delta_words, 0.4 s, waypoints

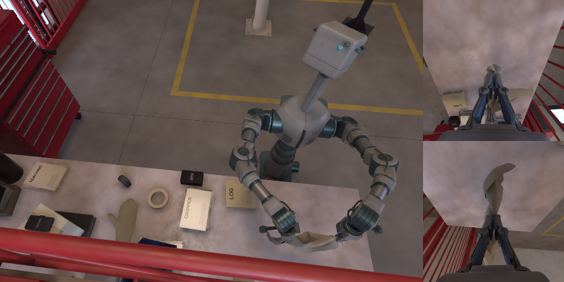R 322 1162 260, 32 95 -6, 0 6 100, 2. L 504 1106 241, -1 100 -9, -12 -9 -99, 2. Base. Camera 1727, -1 84 54, 100 1 0

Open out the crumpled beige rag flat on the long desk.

R left 27 up 25 near 14 tipnear 9 cw 7 tipleft 13 close 2 L left 9 down 11 near 19 tipnear 8 tipleft 1 close 2 B500500500
